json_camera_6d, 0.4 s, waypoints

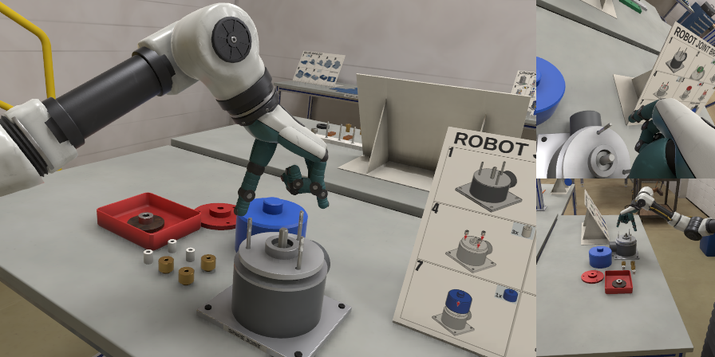R 21 33 563, -8 94 33, 93 -5 36, 71, tips 15 -12 123, 16 106 124, 6 43 79, -10 41 66, -21 39 60. Base. Camera 387, 8 -94 -33
{"arm": {"position": [0.021, 0.033, 0.563], "rotation": [-0.355, -0.337, 0.872, 0.931, -0.045, 0.361], "gripper": 0.071, "thumb": [0.015, -0.012, 0.123], "index": [0.016, 0.106, 0.124], "middle": [0.006, 0.043, 0.079], "ring": [-0.010, 0.041, 0.066], "little": [-0.021, 0.039, 0.060]}, "base": [0.000, 0.000, 0.000]}

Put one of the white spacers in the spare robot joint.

{"arm": {"position": [0.015, 0.028, 0.568], "rotation": [-0.363, -0.335, 0.869, 0.928, -0.051, 0.368], "gripper": 0.053, "thumb": [0.016, 0.004, 0.124], "index": [0.015, 0.095, 0.125], "middle": [0.006, 0.043, 0.074], "ring": [-0.010, 0.041, 0.065], "little": [-0.021, 0.039, 0.060]}, "base": [0.000, 0.000, 0.000]}
